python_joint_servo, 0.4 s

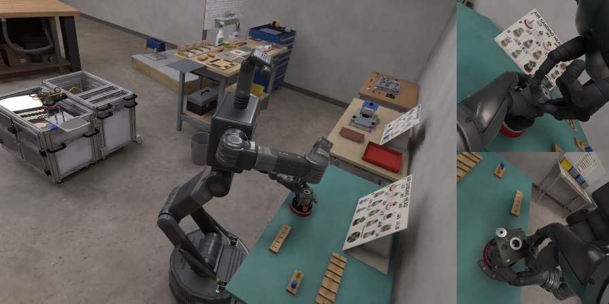R joints 84 -9 -99 70 -76 113 28, 355 46 943, 0 1 -100, -60 -80 -1, 26, tips 15 26 125, 24 68 126, 6 67 125, -10 40 66, -22 39 59. L joints -16 10 -19 110 69 -14 22, 388 16 895, 33 -94 -9, -94 -33 1, 52, tips 15 -16 128, 27 -86 127, 3 -81 131, -13 -118 118, -30 -109 99. Torso joints 346. Base. Camera 105 -1127 1840, -9 82 -56, 97 21 14
right.servo_j([1.473, -0.152, -1.723, 1.223, -1.327, 1.976, 0.497])
right.gripper.move(0.026)
right.move_thumb(0.015, 0.026, 0.125)
right.move_index(0.024, 0.068, 0.126)
right.move_middle(0.006, 0.067, 0.125)
right.move_ring(-0.010, 0.040, 0.066)
right.move_little(-0.022, 0.039, 0.059)
left.servo_j([-0.272, 0.168, -0.328, 1.920, 1.200, -0.244, 0.382])
left.gripper.move(0.052)
left.move_thumb(0.015, -0.016, 0.128)
left.move_index(0.027, -0.086, 0.127)
left.move_middle(0.003, -0.081, 0.131)
left.move_ring(-0.013, -0.118, 0.118)
left.move_little(-0.030, -0.109, 0.099)
torso.move(0.346)
base.move(0.000, 0.000, 0.000)

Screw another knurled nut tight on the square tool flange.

right.servo_j([1.522, -0.151, -1.795, 1.544, -1.708, 1.993, -0.141])
right.move_middle(0.006, 0.068, 0.125)
right.move_little(-0.021, 0.039, 0.059)
left.servo_j([-0.268, 0.176, -0.338, 1.915, 1.212, -0.230, 0.369])
left.gripper.move(0.035)
left.move_thumb(0.016, -0.048, 0.123)
left.move_index(0.025, -0.067, 0.127)
left.move_middle(0.003, -0.071, 0.129)
left.move_ring(-0.014, -0.117, 0.118)
left.move_little(-0.031, -0.110, 0.098)
torso.move(0.347)
